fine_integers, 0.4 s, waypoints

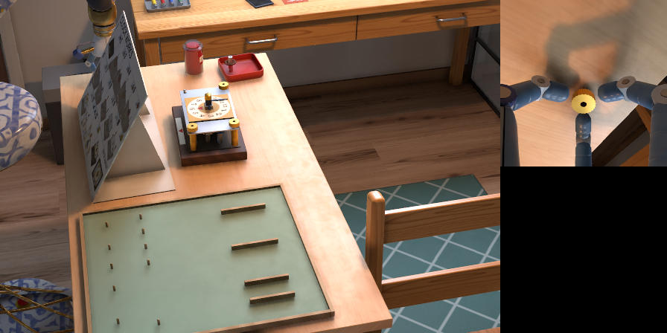R 399 392 5, 0 0 -100, 1 100 0, 34, tips 0 -25 133, 22 12 133, -21 12 133. Base. Camera 420 -1661 1183, 14 79 -59, 98 -19 -2
39881,39150,545,-190,-31375,20,3385,0,-2523,13276,2169,1244,13284,-2141,1199,13268,0,0,0

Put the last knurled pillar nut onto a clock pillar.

39906,39177,70,-192,-31396,-8,3204,0,-2221,13276,1915,1096,13288,-1896,1104,13273,8,-21,1
